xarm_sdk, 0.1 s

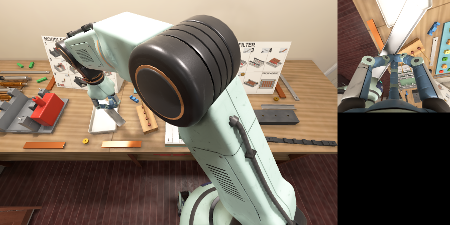R 376 448 220, 0 -1 -100, 69 -72 0, 0, tips 0 -8 143, 5 4 143, -4 4 143. Base. Head 0 57. Camera 37 210 696, 54 0 -84, 0 -100 0
arm.set_servo_cartesian([375.6, 448.3, 219.9, 179.9, 0.4, 43.6])
arm.set_gripper_position(0)
arm.move_thumb(0.0, -7.7, 143.0)
arm.move_index(5.4, 4.0, 142.8)
arm.move_middle(-4.2, 4.0, 143.3)
base.move(0.0, 0.0, 0.0)
head.move(0.1, 57.4)

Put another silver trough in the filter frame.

arm.set_servo_cartesian([375.6, 448.9, 220.2, 179.9, 0.4, 43.6])
arm.set_gripper_position(216)
arm.move_thumb(0.0, 17.5, 124.6)
arm.move_index(-25.4, -14.9, 111.0)
arm.move_middle(26.6, -15.5, 110.8)
base.move(-0.8, -29.4, 0.0)
